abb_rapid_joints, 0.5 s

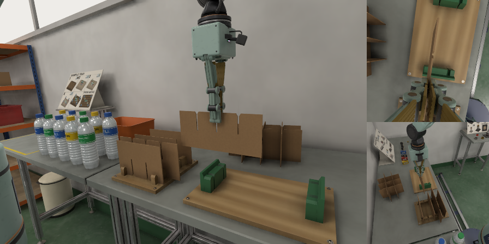R joints 51 33 103 1 44 38, 501 -580 213, 0 1 -100, -100 -1 0, 2. Torso joints 167. Camera -53 -844 325, 80 56 -20, 56 -83 -7
MoveAbsJ [51.1,33.4,103.2,0.5,44.1,37.7], vmax, fine, tool0;
g_MoveTo 2.2;
Set_torso [166.5];

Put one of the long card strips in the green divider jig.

MoveAbsJ [52.9,35.2,99.5,0.1,45.2,36.6], vmax, fine, tool0;
g_MoveTo 0.3;
